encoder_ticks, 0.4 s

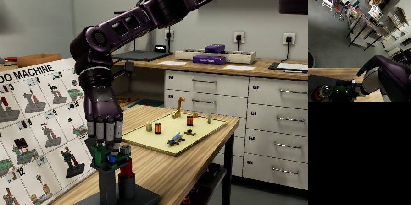R joints 63 10 -87 63 101 -57 -67, 476 85 149, 2 -2 -100, -31 95 -2, 10, tips 12 23 105, 13 55 105, 6 36 62, -8 33 56, -18 33 50. Torso joints 889. Base. Camera 435 683 402, -6 -96 -27, -100 7 0
2769,2166,1053,2763,3193,1396,1285,10,12,23,105,13,55,105,6,36,62,-8,33,56,-18,33,50,889,0,0,2048

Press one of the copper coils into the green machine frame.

2783,2255,1058,2894,3177,1393,1346,10,12,23,105,13,55,105,6,36,62,-8,33,55,-18,33,50,889,0,0,2048
